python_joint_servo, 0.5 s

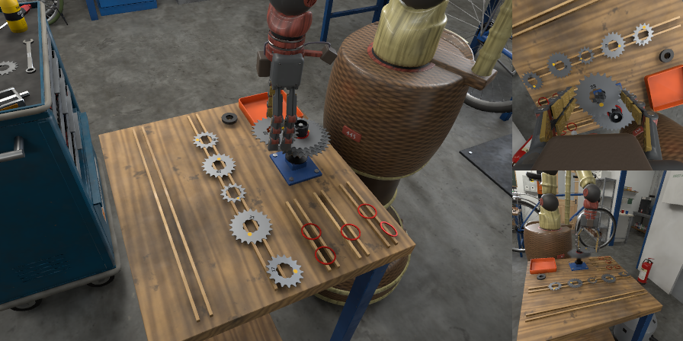R joints 1 2 33 104 -1 38 38, 519 -14 162, 4 -1 -100, -61 -79 -1, 96. Torso joints 255. Base. Camera 1000 391 668, -51 -48 -71, -71 71 3
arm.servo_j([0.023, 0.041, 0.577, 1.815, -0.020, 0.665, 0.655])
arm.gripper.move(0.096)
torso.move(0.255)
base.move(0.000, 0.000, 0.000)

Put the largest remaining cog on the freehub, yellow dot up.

arm.servo_j([0.007, -0.083, 0.616, 1.976, -0.007, 0.629, 0.720])
arm.gripper.move(0.090)
